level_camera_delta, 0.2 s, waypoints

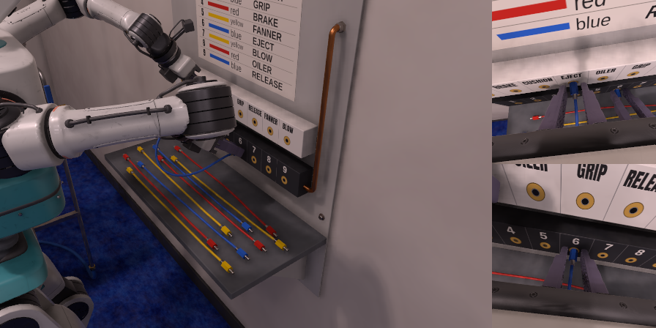R -25 551 963, 62 60 50, 63 0 -77, 26. L -101 442 1057, 49 79 37, 60 0 -80, 28. Camera 687, 0 53 85, 100 -1 0

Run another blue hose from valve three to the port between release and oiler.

R497492496500500500500 L495493496500500500486
